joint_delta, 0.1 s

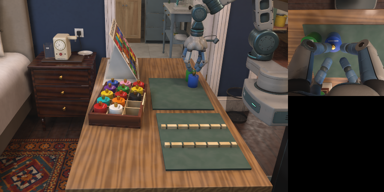R joints 88 -79 5 123 0 52 -53, 369 -212 114, 0 0 -100, 71 70 0, 34, tips 0 -27 158, 26 0 157, 0 26 158, -27 0 157. Torso joints 593. Base. Camera 684 1111 585, -5 -90 -43, -100 4 2

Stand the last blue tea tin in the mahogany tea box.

R512501500515500486487499t500500500i500500500m500500500r500500500 B500500500
